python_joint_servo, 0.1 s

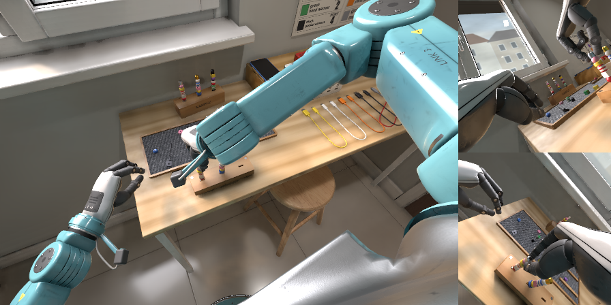R joints 101 38 -108 132 40 -82 102, 449 -116 98, 0 1 -100, 100 2 0, 1, tips 15 35 124, 16 58 126, 7 44 68. L joints 23 29 -43 102 -35 1 75, 519 22 55, 50 -64 -59, -54 30 -79, 2, tips 15 -38 124, 21 -55 125, 4 -56 125. Torso joints 227. Base. Camera 167 -36 522, 52 -29 -80, -49 -87 0
right.servo_j([1.758, 0.667, -1.883, 2.312, 0.693, -1.433, 1.781])
right.gripper.move(0.001)
right.move_thumb(0.015, 0.035, 0.124)
right.move_index(0.016, 0.058, 0.126)
right.move_middle(0.007, 0.044, 0.068)
left.servo_j([0.396, 0.506, -0.754, 1.781, -0.603, 0.009, 1.301])
left.gripper.move(0.002)
left.move_thumb(0.015, -0.038, 0.124)
left.move_index(0.021, -0.055, 0.125)
left.move_middle(0.004, -0.056, 0.125)
torso.move(0.227)
base.move(0.000, 0.000, 0.000)

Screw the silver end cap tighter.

right.servo_j([1.756, 0.666, -1.884, 2.311, 0.690, -1.433, 1.781])
right.move_thumb(0.015, 0.034, 0.124)
right.move_index(0.016, 0.059, 0.126)
left.move_index(0.021, -0.056, 0.125)
